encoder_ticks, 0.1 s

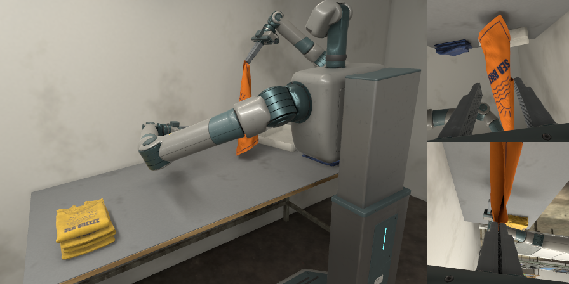R joints 94 28 -49 81 112 -93 -26, 637 -54 528, 0 71 -71, -100 0 0, 2. L joints 55 55 -57 78 148 -72 -88, 636 247 222, 0 -98 -21, 100 0 0, 55. Torso joints 721. Base. Camera -636 835 665, 84 -43 -34, -48 -87 -8
3120,2366,1487,2973,3321,984,1752,2,2674,2670,1397,2937,3733,1226,1051,55,721,0,0,2048

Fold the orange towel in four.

3121,2366,1490,2974,3322,986,1752,0,2674,2668,1393,2946,3722,1237,1056,60,722,0,0,2048
